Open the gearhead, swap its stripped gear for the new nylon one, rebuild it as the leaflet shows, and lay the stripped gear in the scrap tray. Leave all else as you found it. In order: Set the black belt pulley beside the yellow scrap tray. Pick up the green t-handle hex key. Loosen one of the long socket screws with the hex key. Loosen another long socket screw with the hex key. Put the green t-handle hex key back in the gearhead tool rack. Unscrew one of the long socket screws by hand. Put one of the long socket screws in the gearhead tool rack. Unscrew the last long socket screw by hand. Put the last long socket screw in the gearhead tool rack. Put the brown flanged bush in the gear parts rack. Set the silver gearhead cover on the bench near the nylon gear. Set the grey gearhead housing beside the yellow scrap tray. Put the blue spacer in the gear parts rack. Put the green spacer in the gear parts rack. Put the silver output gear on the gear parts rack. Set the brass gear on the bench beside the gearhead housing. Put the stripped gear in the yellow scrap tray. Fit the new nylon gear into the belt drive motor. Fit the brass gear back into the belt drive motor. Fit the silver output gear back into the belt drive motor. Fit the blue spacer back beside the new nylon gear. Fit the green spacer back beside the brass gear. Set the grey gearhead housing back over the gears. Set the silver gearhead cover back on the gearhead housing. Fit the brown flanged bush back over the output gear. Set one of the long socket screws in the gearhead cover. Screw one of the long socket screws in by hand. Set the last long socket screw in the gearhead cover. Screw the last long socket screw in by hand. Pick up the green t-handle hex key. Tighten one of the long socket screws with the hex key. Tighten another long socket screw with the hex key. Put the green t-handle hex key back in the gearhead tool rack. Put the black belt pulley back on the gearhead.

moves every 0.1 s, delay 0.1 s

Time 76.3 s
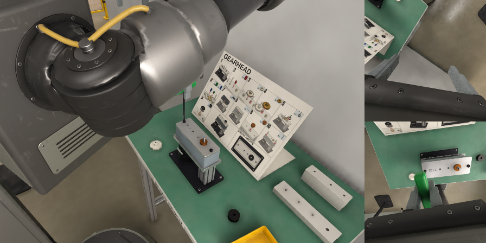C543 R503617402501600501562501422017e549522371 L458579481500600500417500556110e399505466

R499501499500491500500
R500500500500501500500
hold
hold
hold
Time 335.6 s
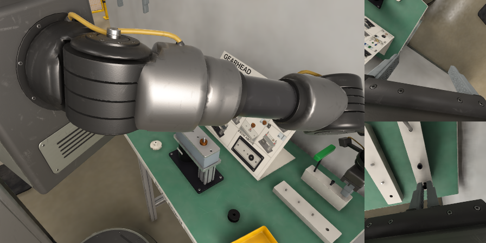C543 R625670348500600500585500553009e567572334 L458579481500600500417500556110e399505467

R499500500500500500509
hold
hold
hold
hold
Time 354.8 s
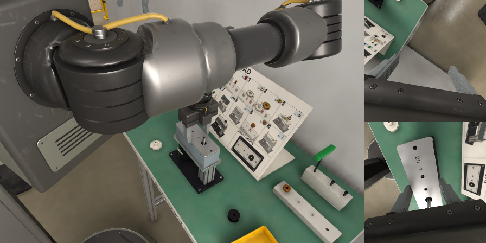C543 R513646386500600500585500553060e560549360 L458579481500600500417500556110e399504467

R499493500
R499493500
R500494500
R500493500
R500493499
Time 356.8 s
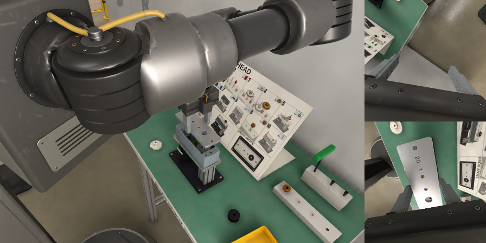C543 R513635386500600500585500553060e561541360 L458579481500600500417500556110e399504467

hold
R497500505
R493499512
R488499524
R483498533
R481498539
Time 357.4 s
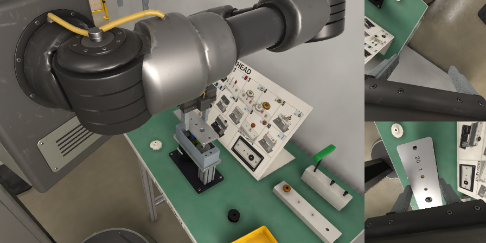C543 R511635390500600500585500552060e558541364 L458579481500600500417500556110e399504467

R480498541
R480498542
R479497543
R479498543
R477499543e466493529
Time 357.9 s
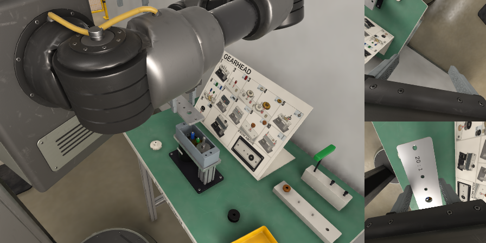C543 R501634411500600500585500553060e546541379 L458579481500600500417500556110e399504467

R477501543e464490528
R479504541e465496525
R482514535e469509521
R486526527e473520517
R492536517e481530511
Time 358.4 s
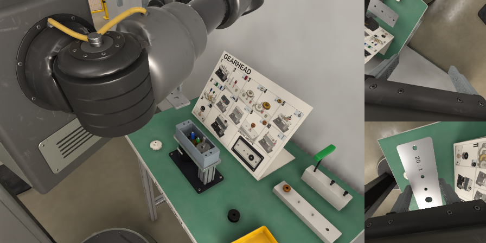C543 R491637431500600500585500553060e529540393 L458579481500600500417500556110e399505466

R497542508e489536505
R500546502e492536502
R500549498
R500547498
R500547498
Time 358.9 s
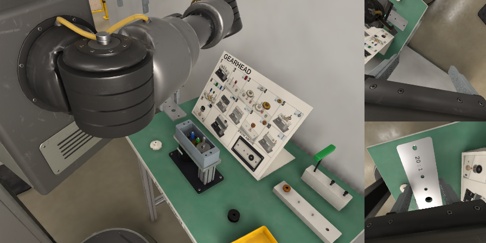C543 R489658436500600500585500553060e521557396 L458579481500600500417500556110e399505466

R499545499
R499542499
R499532500
R499520500
R501509499
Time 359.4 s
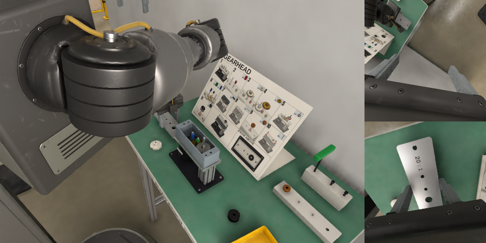C543 R488679436500600500585500553060e515573395 L458579481500600500417500556110e399505466

hold
hold
R500499500
hold
R500500500
R500502500
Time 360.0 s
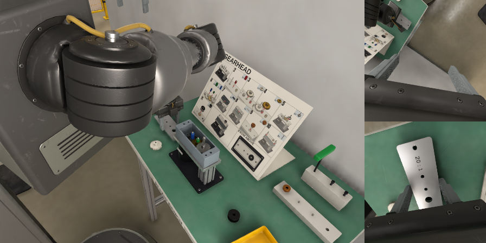C543 R488682436500600500585500553060e514574395 L458579481500600500417500556110e399505466

R500504500
R499504500
R499503500
R499502499
R500502499
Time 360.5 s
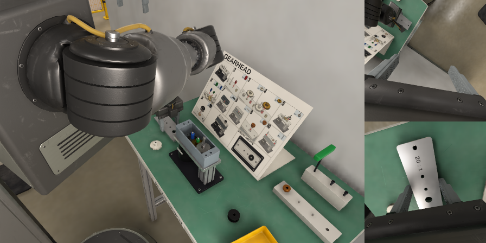C543 R488684436500600500585500553060e513576395 L458579481500600500417500556110e399505466

R500502499e500507497
R500502500e500508496
R500502500
R500499500
hold
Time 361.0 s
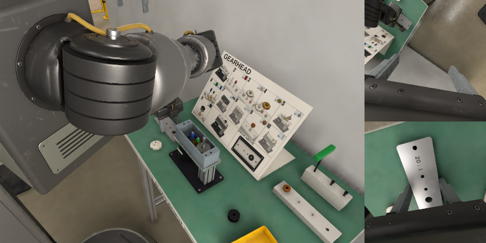C543 R488685436501600500585499553060e513578394 L458579481500600500417500556110e399505466

hold
hold
hold
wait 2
R500500500500500501514
hold
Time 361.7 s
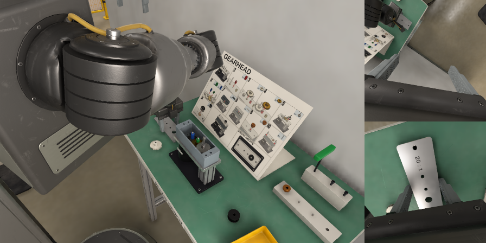C543 R488684436500600500585500553060e513578394 L458579481500600500417500556110e399505466

hold
hold
hold
hold
R500494499
R500486499
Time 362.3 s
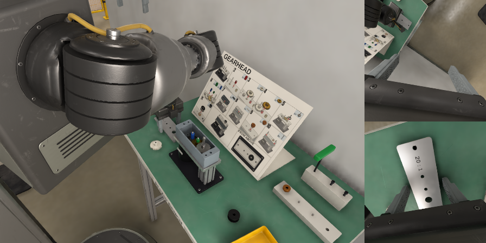C543 R488685436500600500585500553074e513578394 L458579481500600500417500556110e399505466

R501472500
R500460500
R500452501e514463505
R500449501e513461504
R500447500
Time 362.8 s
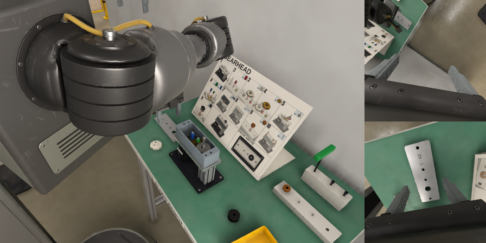C543 R488670436500600501585500552074e520567395 L458579481500600500417500556110e399505466

R500446499499500500500
R500447497
R501447494
R507454484e518461491
R514462473e523462485
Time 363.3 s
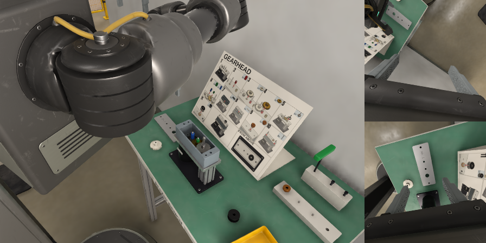C543 R489643435500600500585500553074e526549394 L458579481500600500417500556110e399505466

R520476462e531473478
R523487455
R526495451
R527498450
R525500450
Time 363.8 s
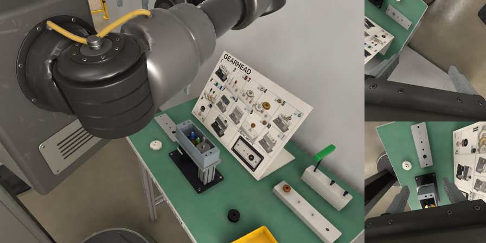C543 R498632417500600501585500553074e541537383 L458579481500600500417500556110e399505466

R524501450
R522501452
R521502457e524499468
R518506465
R514512474
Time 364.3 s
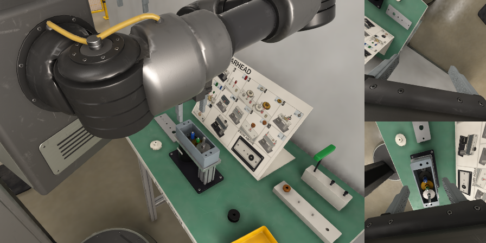C543 R509632393500600500585500553074e557537365 L458579481500600500417500556110e399505466

R507520485
R502525495
R499524499
R498518500
R499509500
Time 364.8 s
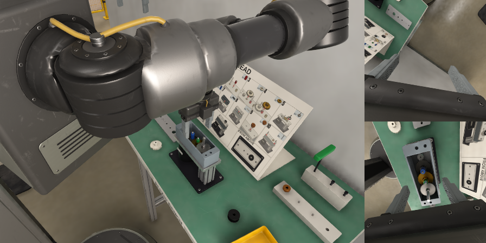C543 R513641386500600500585501553074e560544360 L458579481500600500417500556110e399505466

hold
R500500500
hold
hold
R500506500500500500496
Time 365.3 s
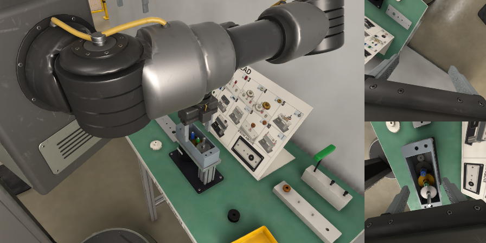C543 R513644386500600500585500553074e560547361 L458579481500600500417500556110e399505466

R501511500
R501517499
R500519499
R500517499
R500514500
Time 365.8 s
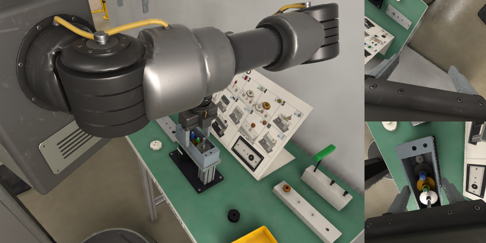C543 R513650386500600500585500553070e560551361 L458579481500600500417500556110e399505466

hold
hold
hold
R500500499500500500460
R500500500500500500460
R500500500500500500460
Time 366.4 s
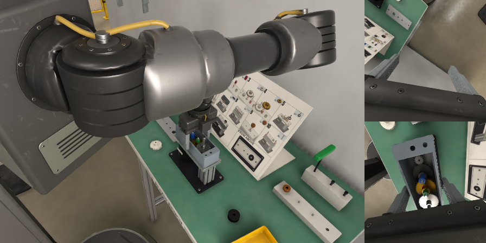C543 R513653386500600500585500553067e560554360 L458579481500600500417500556110e399505466

R500500500500500500460
R500500500500500500490
R500500500500500500490
R500500500500500500490
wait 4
R500499500
R500497500
R500495500
R500493500
R500493500
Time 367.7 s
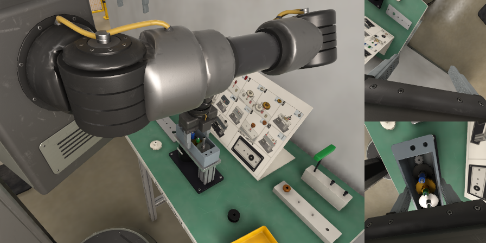C543 R513652386499600500585501552060e560554360 L458579481500600500417500556110e399505466

R500493500
R500493500
R500493500
R500492500e499490502
R499491499
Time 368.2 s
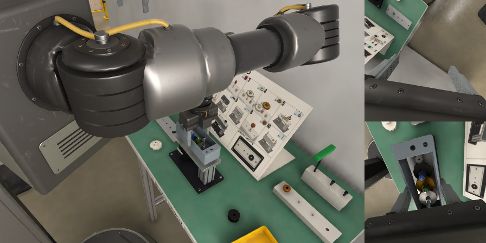C543 R513650386500600500585501553060e560552360 L458579481500600500417500556110e399505466

R499492500
R499492500
R499493500
R499493500
R499493500
